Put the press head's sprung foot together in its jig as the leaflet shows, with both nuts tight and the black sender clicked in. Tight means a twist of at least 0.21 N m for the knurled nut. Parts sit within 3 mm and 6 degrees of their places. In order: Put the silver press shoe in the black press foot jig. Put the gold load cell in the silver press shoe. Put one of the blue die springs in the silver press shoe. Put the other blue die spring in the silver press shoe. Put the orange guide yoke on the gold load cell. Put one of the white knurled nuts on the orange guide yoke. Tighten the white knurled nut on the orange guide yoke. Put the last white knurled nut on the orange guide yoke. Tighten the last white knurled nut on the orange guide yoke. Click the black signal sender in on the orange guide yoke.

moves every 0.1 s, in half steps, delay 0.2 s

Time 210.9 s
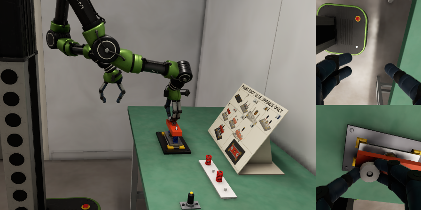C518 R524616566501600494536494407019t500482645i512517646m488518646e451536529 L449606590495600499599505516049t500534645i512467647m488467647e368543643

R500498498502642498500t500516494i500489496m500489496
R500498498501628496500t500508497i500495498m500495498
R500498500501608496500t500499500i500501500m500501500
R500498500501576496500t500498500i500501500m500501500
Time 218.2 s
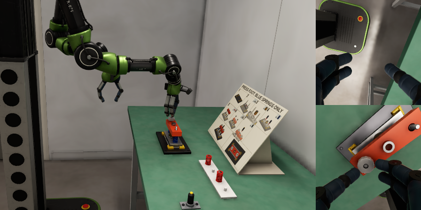C518 R523608564498600495462495408028t500477644i512520646m488524647e436543524 L445607595495600498593505535049t500534645i512467647m488467647e366542645

R434464385497406495500i500503500 L429502589502408500500
R425464371495400487500 L429502589502406500500
R419464364489404470500 L427502589502406502500
R415462363484410454500 L427502589502408502500
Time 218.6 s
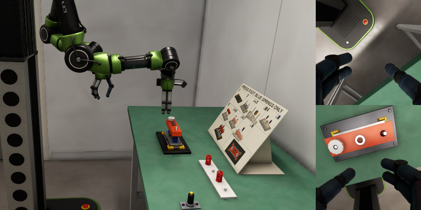C518 R514600547504600495508494401040t500471645i512528646m488529647e430545519 L433607610498600495561505579049t500534645i512467647m488467647e357537650

R414464369476414446500 L428502585500412502500
R420466378464414446500 L435502578500420500500
R430472392453412453500 L449502558500436500500
R438476403445412463500 L466502542502456502500
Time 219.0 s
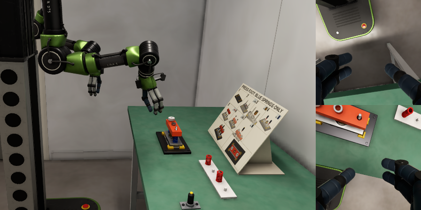C518 R500593524534594495555475420041t500471645i512528646m488529647e409548515 L421607626500600494510506599049t500534645i512467647m488467647e344532647

R449480415442414480500 L482502522502476502500
R457480425443418494500
R463482434444422504500
R466484438442426508500
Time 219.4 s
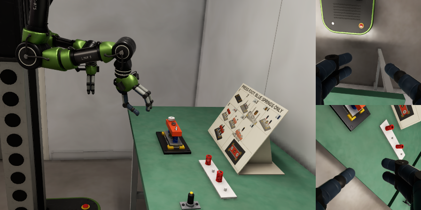C518 R490588507557582493577444470041t500471645i512528646m488529647e389545518 L415608633501600495484505599049t500534645i512467647m488467647e336529636

R463482432445424518500
R459478425447422528500
R454474412450416544500
R450472400455414555500
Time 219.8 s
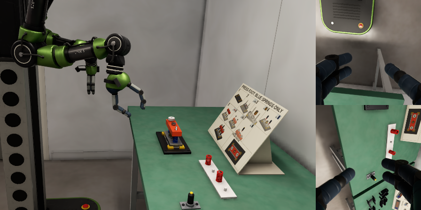C518 R484585495556583493581448526041t500471645i512528646m488529647e384544520 L415608633501600495484505599049t500534645i512467647m488467647e336529636

R444468385469418564500
R438466374484422569500
R434464365499426564500
R429462362509424553500
